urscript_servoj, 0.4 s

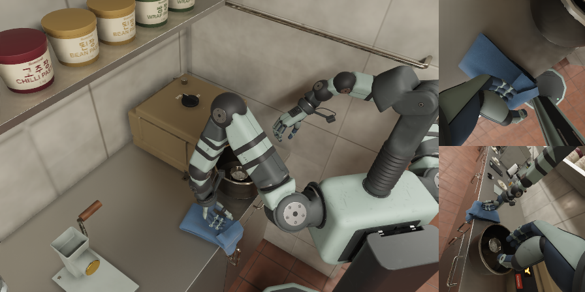R joints 111 18 91 95 50 -30 -93, 413 90 274, -2 10 -100, -17 98 10, 28, tips 13 19 105, 17 60 105, 3 59 106, -10 60 102. L joints 139 22 -42 131 -19 -25 17, 236 323 80, -44 -72 -54, -28 -46 84, 33, tips 12 -17 104, 18 -62 105, 3 -62 105, -10 -63 102. Torso joints 773. Camera -389 519 1086, 69 -17 -71, -19 -98 5
servoj([1.9298, 0.3189, 1.5887, 1.6644, 0.8648, -0.5286, -1.6179]) # right
rq_move(165) # right
set_thumb([0.013, 0.019, 0.105]) # right
set_index([0.017, 0.060, 0.105]) # right
set_middle([0.003, 0.059, 0.106]) # right
set_ring([-0.010, 0.060, 0.102]) # right
servoj([2.4198, 0.3792, -0.7294, 2.2781, -0.3395, -0.4285, 0.2890]) # left
rq_move(151) # left
set_thumb([0.012, -0.017, 0.104]) # left
set_index([0.018, -0.062, 0.105]) # left
set_middle([0.003, -0.062, 0.105]) # left
set_ring([-0.010, -0.063, 0.102]) # left
set_torso([0.773])

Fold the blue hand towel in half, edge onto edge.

rq_move(166) # right
set_thumb([0.013, 0.018, 0.104]) # right
set_index([0.018, 0.060, 0.105]) # right
set_middle([0.003, 0.060, 0.105]) # right
servoj([2.4148, 0.3805, -0.7182, 2.3112, -0.3417, -0.4290, 0.2881]) # left
set_thumb([0.013, -0.017, 0.104]) # left
